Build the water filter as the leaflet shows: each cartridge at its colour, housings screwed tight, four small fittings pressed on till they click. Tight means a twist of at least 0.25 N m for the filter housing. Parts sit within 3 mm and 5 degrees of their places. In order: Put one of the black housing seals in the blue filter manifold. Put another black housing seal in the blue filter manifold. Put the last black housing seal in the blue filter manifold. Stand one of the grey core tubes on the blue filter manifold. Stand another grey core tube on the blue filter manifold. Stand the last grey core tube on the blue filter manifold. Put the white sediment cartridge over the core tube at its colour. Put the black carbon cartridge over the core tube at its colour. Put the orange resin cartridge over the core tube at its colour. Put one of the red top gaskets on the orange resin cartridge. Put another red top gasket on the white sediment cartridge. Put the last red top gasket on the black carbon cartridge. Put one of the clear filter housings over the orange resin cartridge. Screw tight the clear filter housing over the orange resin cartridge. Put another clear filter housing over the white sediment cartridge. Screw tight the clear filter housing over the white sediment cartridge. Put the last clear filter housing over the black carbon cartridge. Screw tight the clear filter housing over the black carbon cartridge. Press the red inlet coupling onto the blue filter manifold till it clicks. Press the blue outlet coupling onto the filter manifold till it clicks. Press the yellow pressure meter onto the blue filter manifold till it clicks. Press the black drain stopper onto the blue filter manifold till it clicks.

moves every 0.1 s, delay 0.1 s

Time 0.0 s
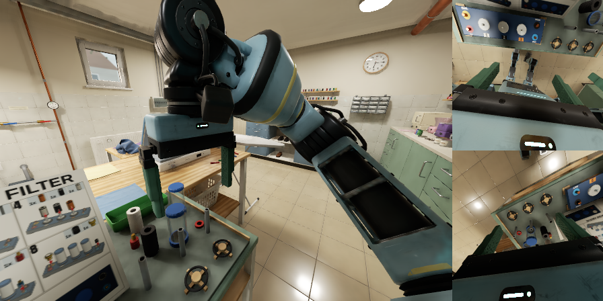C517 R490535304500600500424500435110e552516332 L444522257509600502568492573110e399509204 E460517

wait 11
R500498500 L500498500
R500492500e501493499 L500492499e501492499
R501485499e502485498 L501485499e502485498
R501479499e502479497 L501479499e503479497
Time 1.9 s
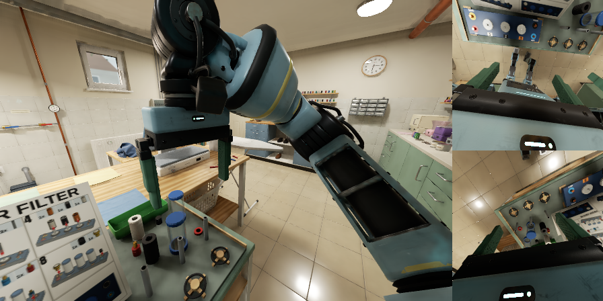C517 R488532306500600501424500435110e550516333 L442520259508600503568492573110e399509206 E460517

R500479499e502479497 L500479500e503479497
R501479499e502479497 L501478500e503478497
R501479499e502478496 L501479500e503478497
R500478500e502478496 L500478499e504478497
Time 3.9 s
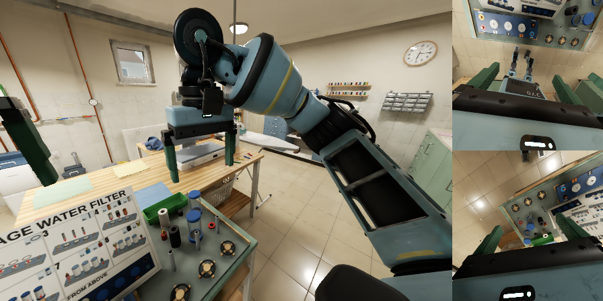C524 R495537320500600500414500449110e563518329 L441524282509600500580492560110e393510232 E470524

E620577
E602566
E569544
hold
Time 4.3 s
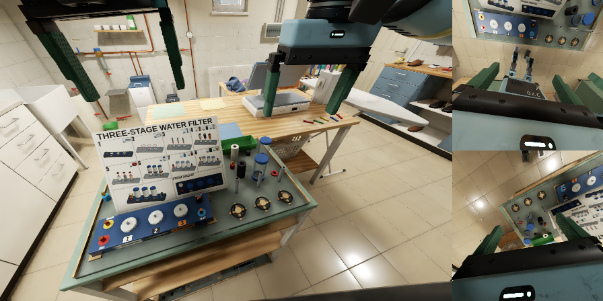C542 R539531315500600500400500496110e603511292 L474518307508600496598492516110e408504285 E498542

hold
hold
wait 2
L500500500
R500500500500500500464
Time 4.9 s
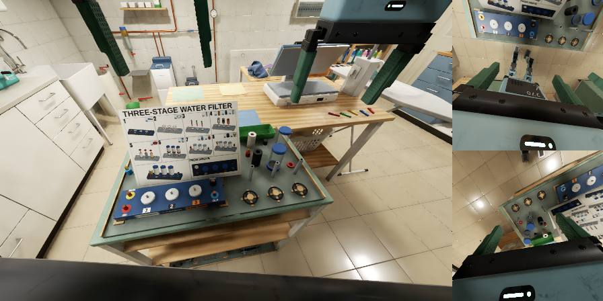C545 R546530313500600500400500504110e608510284 L480517310508600495599492508110e413503294 E503545

R500508501500502500500e503500498
R500519503500504500500e507502496
R501534505500506500500e511501492
R501547507500508500500e513507494
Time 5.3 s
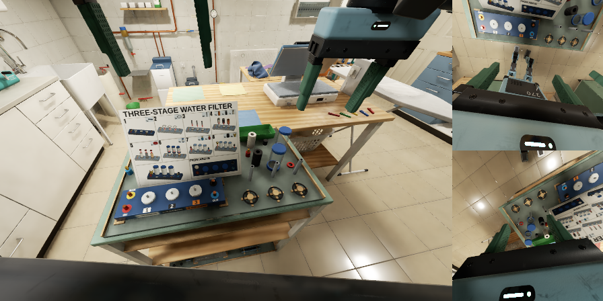C545 R546536314500600500400500508074e609511284 L480517310508600495599492508110e413503294 E503545

R501553507500509500500e511515500
R502554507500509500500e509521503
R503553508500509500500
R503551509501510501500
